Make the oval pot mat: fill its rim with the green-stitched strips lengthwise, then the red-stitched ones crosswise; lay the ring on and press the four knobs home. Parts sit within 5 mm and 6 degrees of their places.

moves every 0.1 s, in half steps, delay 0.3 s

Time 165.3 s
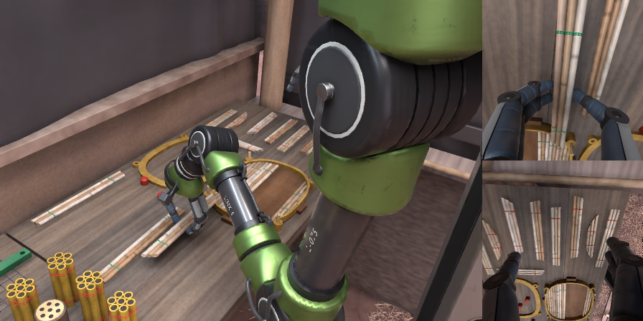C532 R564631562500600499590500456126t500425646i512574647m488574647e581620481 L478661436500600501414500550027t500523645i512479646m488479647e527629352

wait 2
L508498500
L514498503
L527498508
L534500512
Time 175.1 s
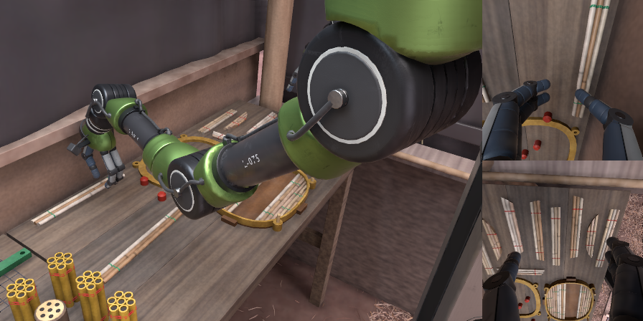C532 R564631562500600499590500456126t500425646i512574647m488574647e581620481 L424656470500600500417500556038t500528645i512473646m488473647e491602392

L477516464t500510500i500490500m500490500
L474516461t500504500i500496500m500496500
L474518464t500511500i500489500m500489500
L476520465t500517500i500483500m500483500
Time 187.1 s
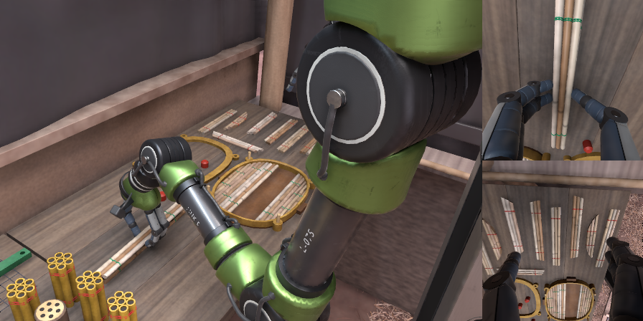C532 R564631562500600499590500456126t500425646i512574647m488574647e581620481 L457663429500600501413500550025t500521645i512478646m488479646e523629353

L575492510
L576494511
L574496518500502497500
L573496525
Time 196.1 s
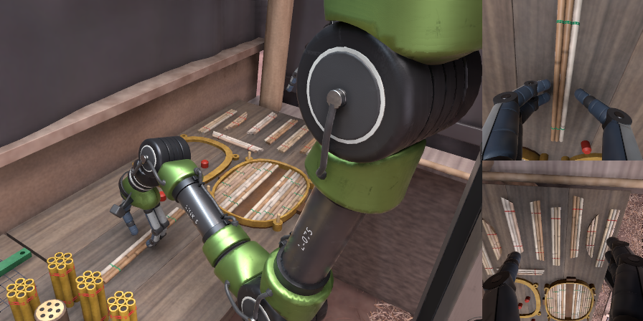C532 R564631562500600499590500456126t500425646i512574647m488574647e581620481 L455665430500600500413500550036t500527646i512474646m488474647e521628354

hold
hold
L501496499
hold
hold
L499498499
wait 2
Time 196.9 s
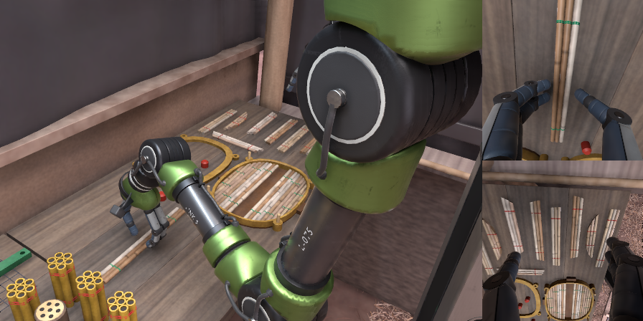C532 R564631562500600499590500456126t500425646i512574647m488574647e581620481 L455665430500600500413500550036t500527646i512474646m488474647e521628354

hold
L504508496
L507516496
L507520496
L506516497
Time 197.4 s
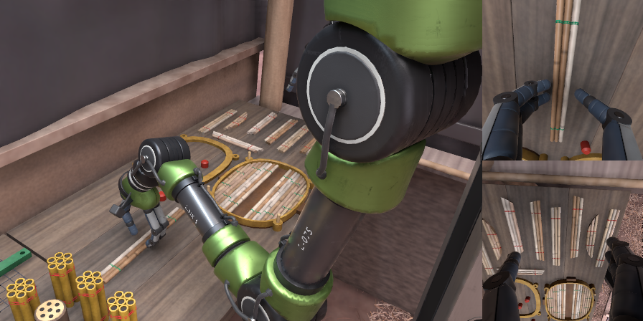C532 R564631562500600499590500456126t500425646i512574647m488574647e581620481 L455665430500600500413500550036t500527646i512474646m488474647e521628354

hold
hold
hold
Lt500495500i500504501m500506500
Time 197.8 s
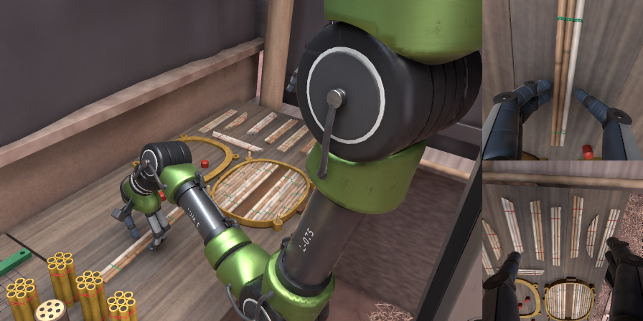C532 R564631562500600499590500456126t500425646i512574647m488574647e581620481 L456668430500600500413500550036t500527646i512474646m488474647e522629353

hold
Lt500495500i500505500
Lt500497499i500502499m500502499
Lt500496499i500503499m500503499
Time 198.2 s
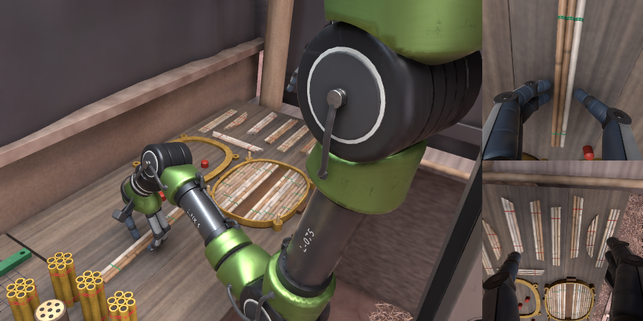C532 R564631562500600499590500456126t500425646i512574647m488574647e581620481 L456668430500600500413500550030t500524646i512476647m488477647e522629353

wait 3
L500500497
L502496496
L503494497
L507488496
L513486493
L522484491
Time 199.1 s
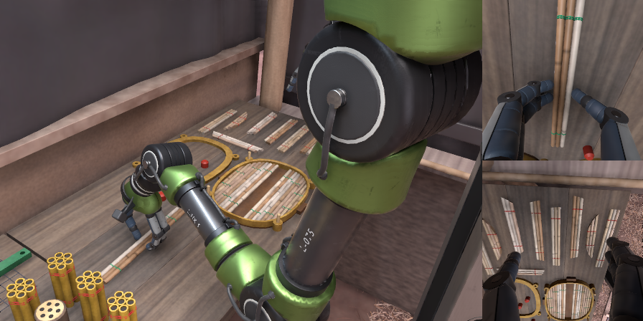C532 R564631562500600499590500456126t500425646i512574647m488574647e581620481 L456668430500600500413500550026t500522645i512478646m488479647e522629353

L527486488
L532488487
L534488487
L537490487
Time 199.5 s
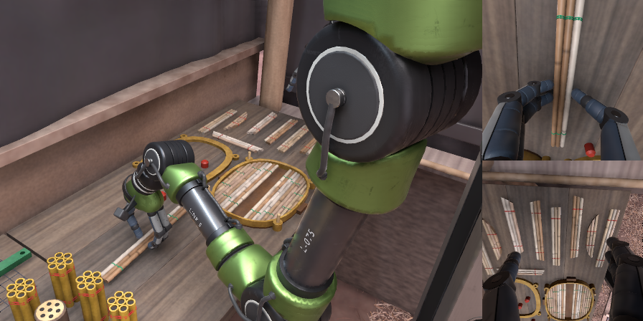C532 R564631562500600499590500456126t500425646i512574647m488574647e581620481 L458666429500600500413500550026t500522645i512478646m488479647e523629352

L540490487
L539490489
L539490491
L540492496
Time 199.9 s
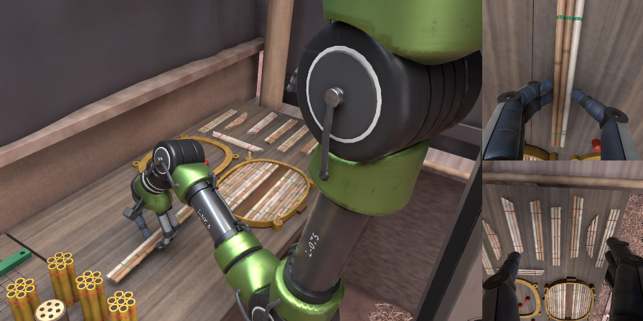C532 R564631562500600499590500456126t500425646i512574647m488574647e581620481 L463664427500600500413500550026t500522645i512478646m488479647e526630349

L540492499
L542494499500502500500
L542494499
L542496501
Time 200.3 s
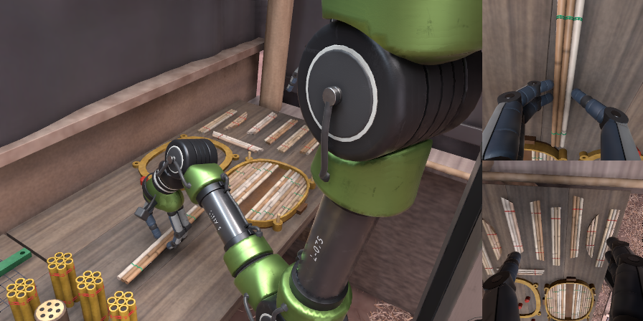C532 R564631562500600499590500456126t500425646i512574647m488574647e581620481 L469663426500600500413500550026t500522645i512478646m488479647e528630347

L541496503
L539496504
L541496503
L541496503501502499500
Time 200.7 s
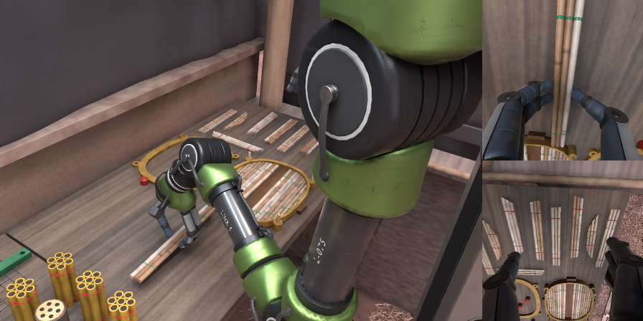C532 R564631562500600499590500456126t500425646i512574647m488574647e581620481 L476662427500600500414500550026t500522645i512478646m488479647e530630345

L541496503
L538496503
L537496504
L532496503
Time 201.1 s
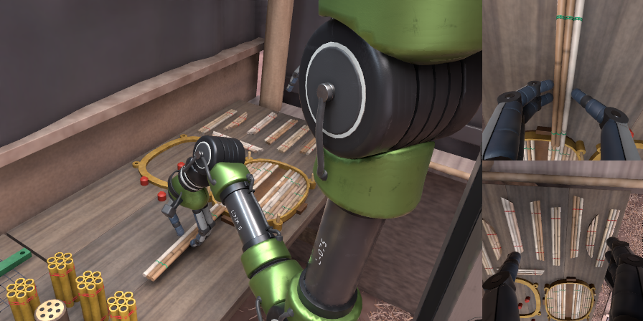C532 R564631562500600499590500456126t500425646i512574647m488574647e581620481 L482662428500600500414500551026t500522645i512478646m488479647e531630343

L528496501
L523498501
L518498499
hold
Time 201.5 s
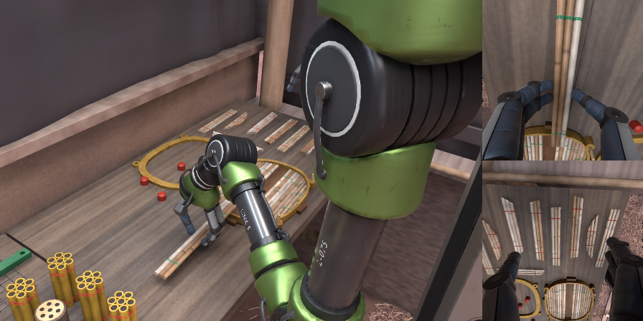C532 R564631562500600499590500456126t500425646i512574647m488574647e581620481 L487662428500600501414500551026t500522645i512478646m488479647e532631342

hold
hold
hold
L504498502
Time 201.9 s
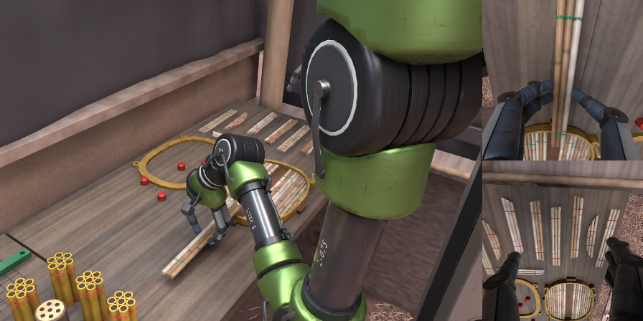C532 R564631562500600499590500456126t500425646i512574647m488574647e581620481 L490661429500600501414500551026t500522645i512478646m488479647e532631342

L507498504i500503499
L510498510499502501500
L512500516
L516500520
L522500526
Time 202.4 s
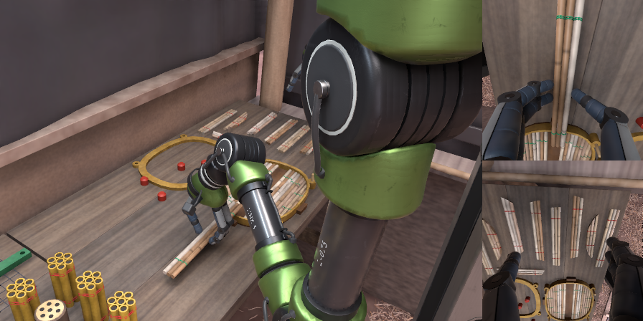C532 R564631562500600499590500456126t500425646i512574647m488574647e581620481 L491661429500600501414500551026t500522645i512479646m488479647e532631342

L524498529
L526498533
L524498535
L526496536
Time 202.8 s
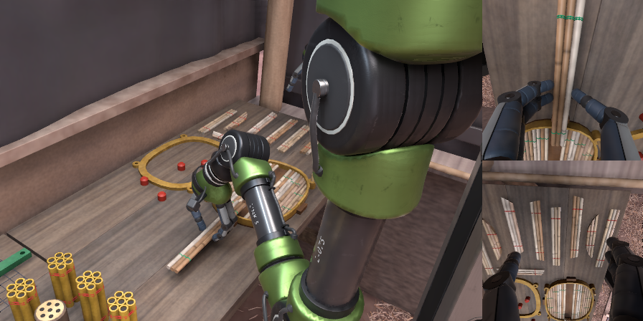C532 R564631562500600499590500456126t500425646i512574647m488574647e581620481 L493661433500600500414500552026t500522645i512479646m488479647e531630345

L526496536
L526496536
L526496536
L528496536
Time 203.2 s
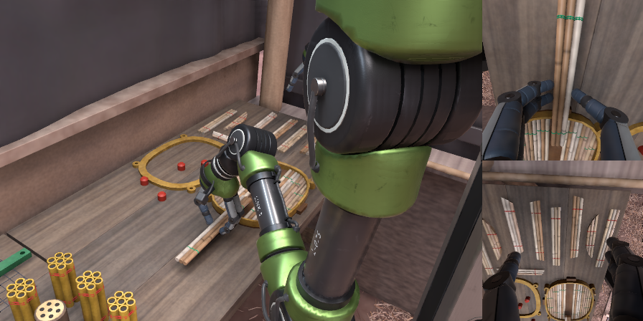C532 R564631562500600499590500456126t500425646i512574647m488574647e581620481 L497661439500600500414500552026t500522645i512479646m488479647e531630350

L528498536
L527498535
L526500533
L526500533
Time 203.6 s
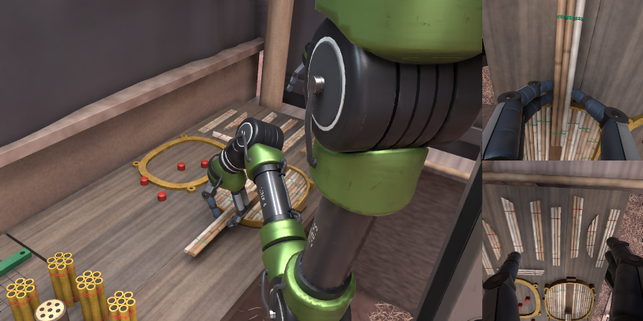C532 R564631562500600499590500456126t500425646i512574647m488574647e581620481 L501661445500600500414500552026t500522645i512479646m488479647e531629355

L526500533500502500500
L526498536
L526500536
L526500536
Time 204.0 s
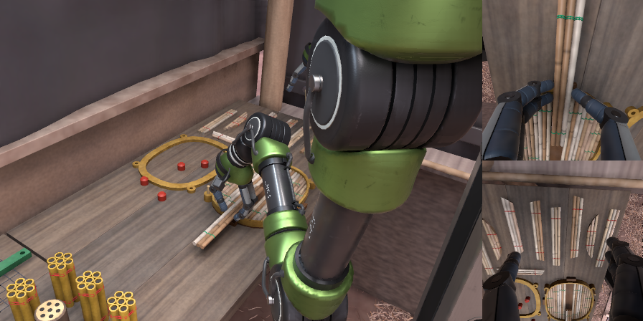C532 R564631562500600499590500456126t500425646i512574647m488574647e581620481 L505661450500600500414500552026t500522645i512479646m488479647e531628360

L526500536
L526498536
L526498536
L526500536
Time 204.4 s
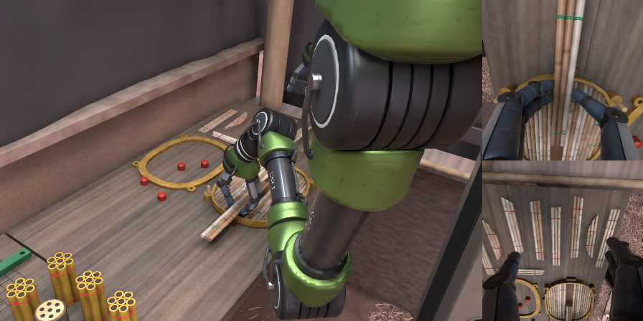C532 R564631562500600499590500456126t500425646i512574647m488574647e581620481 L509661456500600500415500552026t500522645i512479646m488479647e531627365

L523498536t500498500m500502500
L524498535t500501500i500499501m500499500
L524498538
L524500538t500502501
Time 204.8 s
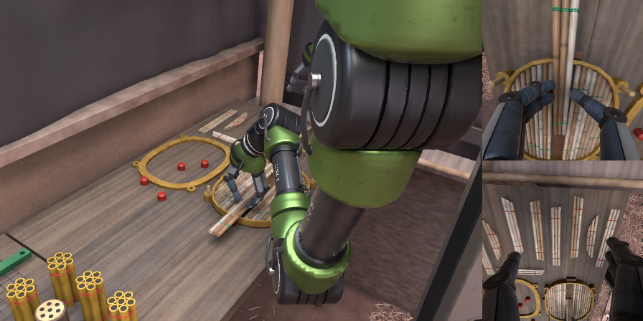C532 R564631562500600499590500456126t500425646i512574647m488574647e581620481 L512661462500600500415500552022t500520645i512481645m488481646e532625370

L524500538
L526500536
L526498536
L526498536
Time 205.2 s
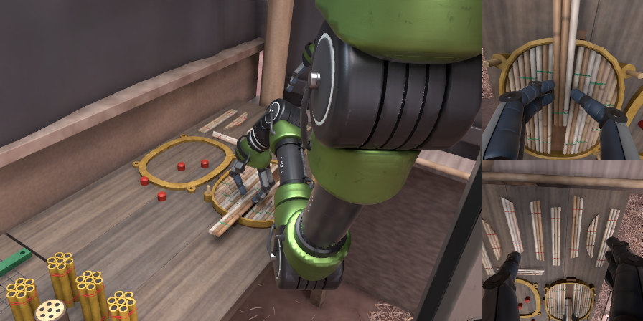C532 R564631562500600499590500456126t500425646i512574647m488574647e581620481 L516661468500600500415500553024t500521645i512480646m488480646e533623376

L524498538
L524498535
L522498532
L518498525
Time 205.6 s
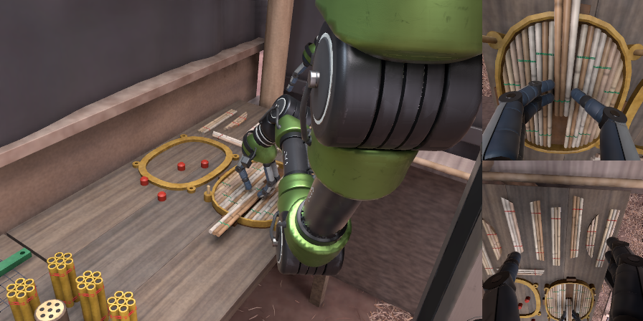C532 R564631562500600499590500456126t500425646i512574647m488574647e581620481 L520662474500600500415500552024t500521646i512480646m488480646e534620381

L515498519
L512500513
hold
hold
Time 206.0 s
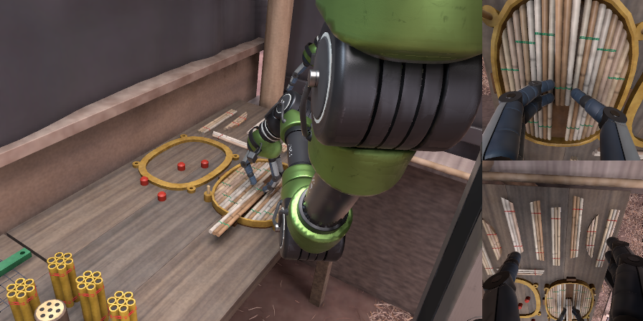C532 R564631562500600499590500456126t500425646i512574647m488574647e581620481 L523662480500600500415500552024t500521646i512480646m488480646e535618385

hold
hold
L496498490t500504499i500496500m500496500
L489498480499498501500t500507499i500493500m500493500
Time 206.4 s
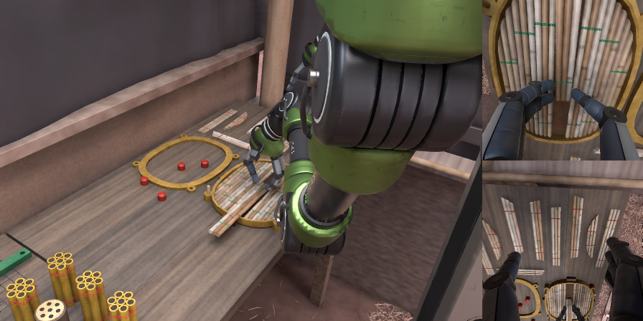C532 R564631562500600499590500456126t500425646i512574647m488574647e581620481 L524662481500600500415500553024t500521646i512480646m488480646e535617387

L479500462496498504500t500506500
L471500448494496505500
L465500439493496504500
L463502434493496504500
L461502435493496504500
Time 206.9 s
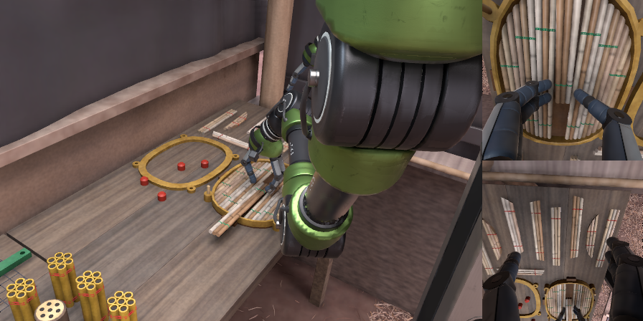C532 R564631562500600499590500456126t500425646i512574647m488574647e581620481 L522662478499600499414500552036t500527645i512474646m488474646e535619384

L463502436491496505500
L467506441
L472508447496498504500
L479512457
